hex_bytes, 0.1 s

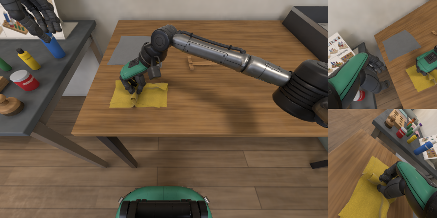R -104 370 323, -1 100 1, -100 -1 6, 0, tips 16 39 123, 22 53 125, 3 51 125, -13 47 121, -27 49 109. L -265 153 318, 17 99 0, 0 0 -100, 30, tips 15 -24 125, 21 -69 125, 4 -69 126, -13 -69 122, -27 -71 109. Base. Head 0 43. Camera 387, 0 83 55, 100 0 0

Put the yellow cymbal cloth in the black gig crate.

7FF7FF7D0800800800FFF801816802800800800800800800800800800800800800800800800800800800AF5800800800800800800800800800800800800800800800800800800800800
